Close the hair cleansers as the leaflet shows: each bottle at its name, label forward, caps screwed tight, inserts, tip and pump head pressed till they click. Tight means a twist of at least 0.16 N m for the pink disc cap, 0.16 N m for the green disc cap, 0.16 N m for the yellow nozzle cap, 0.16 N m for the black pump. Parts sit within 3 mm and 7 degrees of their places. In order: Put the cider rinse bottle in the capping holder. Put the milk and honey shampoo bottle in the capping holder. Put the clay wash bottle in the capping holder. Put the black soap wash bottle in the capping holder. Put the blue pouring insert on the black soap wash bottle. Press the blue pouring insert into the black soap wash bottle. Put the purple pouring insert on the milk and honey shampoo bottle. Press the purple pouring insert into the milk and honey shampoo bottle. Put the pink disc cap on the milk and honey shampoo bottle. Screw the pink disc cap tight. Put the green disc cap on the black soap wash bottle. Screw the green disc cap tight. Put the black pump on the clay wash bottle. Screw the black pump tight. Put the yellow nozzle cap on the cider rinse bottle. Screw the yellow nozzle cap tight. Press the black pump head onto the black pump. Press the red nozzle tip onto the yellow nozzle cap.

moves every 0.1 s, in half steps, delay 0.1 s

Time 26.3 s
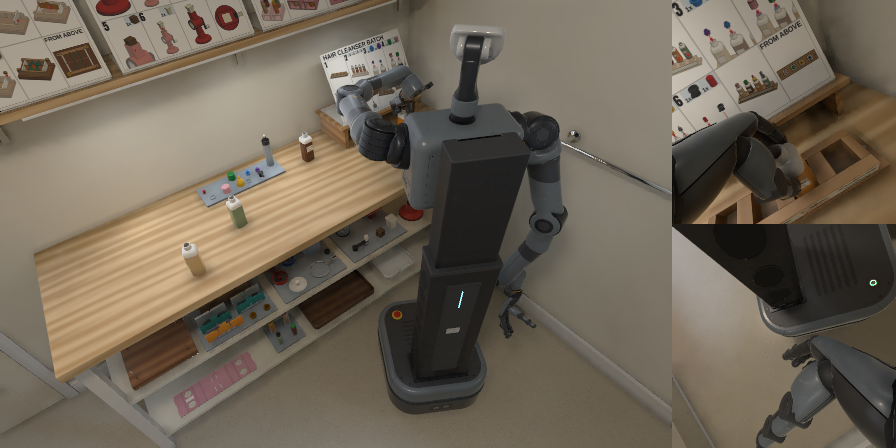C544 R656854455547546425445582516096t517487622i529606623m506607625r482607621e653724478 L561728650514599509555499417040t517483624i526427625m506427624r486457556e503661564

L499502499
Lt501473493m500515494
L500502500
L500500500
L500494500
L500484500
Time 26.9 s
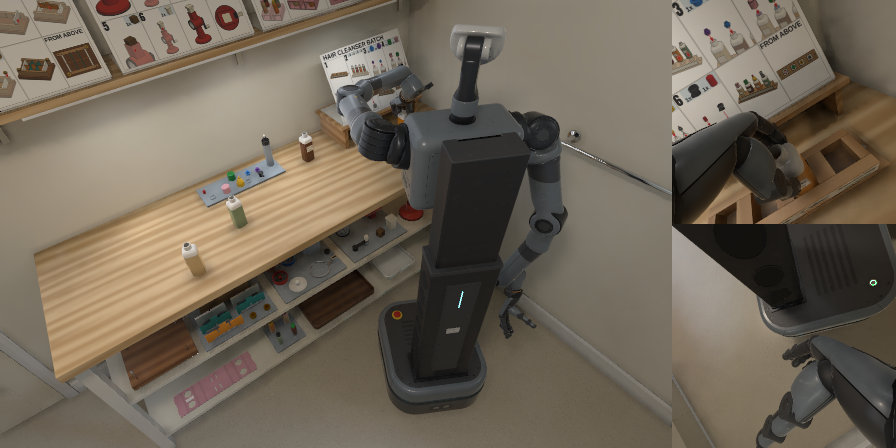C544 R656854455547546425446582516096t517487622i529606623m506607625r482607621e653724478 L561728649514599509555500417039t517483624i526427625m506427624r486457556e503661564

L500474500
L499468499
L499466499
L501466499
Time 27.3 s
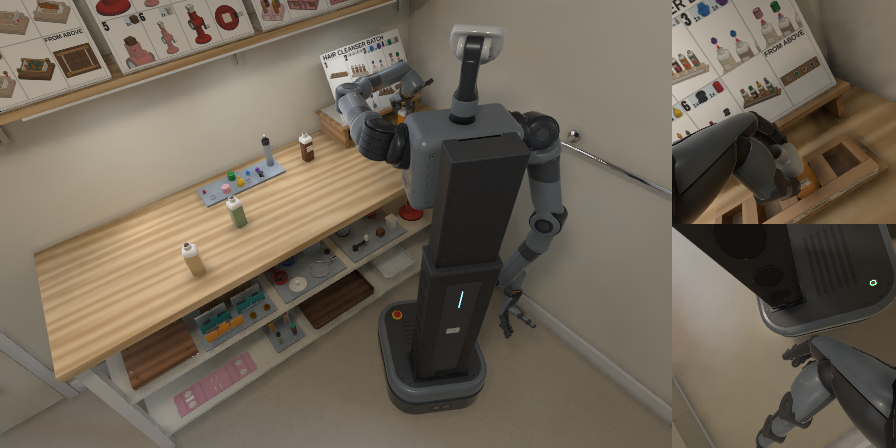C544 R656854455547546425445582516096t517487622i529606623m506607625r482607621e653725478 L561723649514599509556500417039t517483624i526427625m506427624r486457556e502659564

L501472499
L500478500
hold
hold
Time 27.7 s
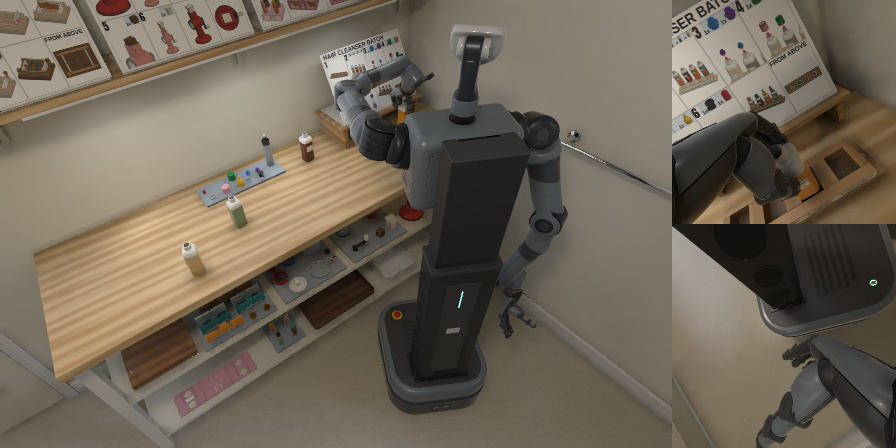C544 R656854455547546425446582516096t517487622i529606623m506607625r482607621e653724478 L561718649514599509555499417039t516483623i526427625m506427624r486457556e502656563

L500498497
hold
L500498500
hold
hold
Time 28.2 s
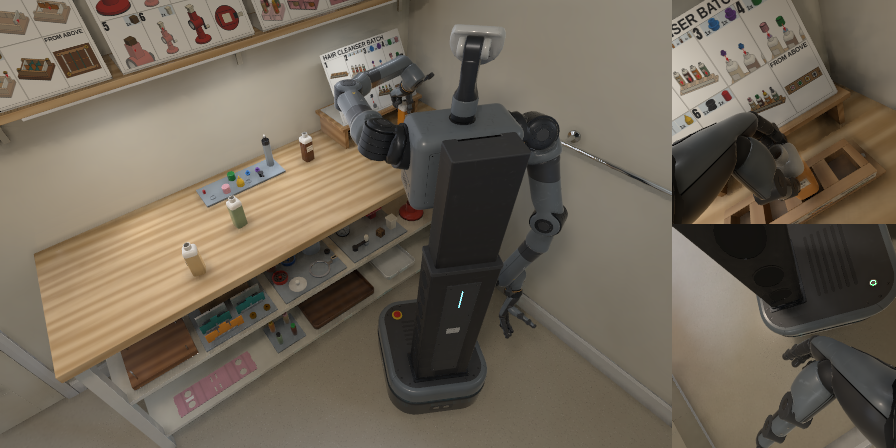C544 R656854455547546425446582516096t517487622i529606623m506607625r482607621e653724478 L561718649514599509555499417039t516483623i526427625m506427624r486457556e502656563

L501502499504498499500
L501508499
L501510499503498500500
L501508501t503473494i500511498
